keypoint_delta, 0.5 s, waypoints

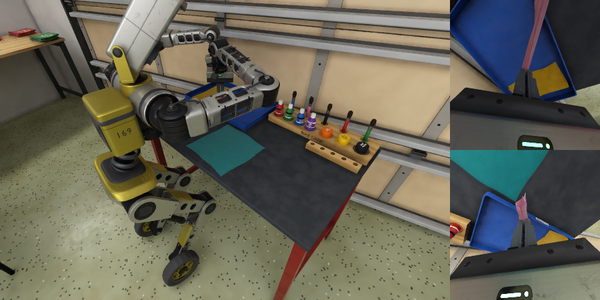R -34 477 925, -2 99 11, -100 -3 1, 2. L -33 479 1106, 15 99 1, -99 15 0, 2. Base. Camera 648, -2 66 75, 100 3 0

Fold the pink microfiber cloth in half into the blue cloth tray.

R529508516500499505494496521 L569508514515499510520495494 B500500500
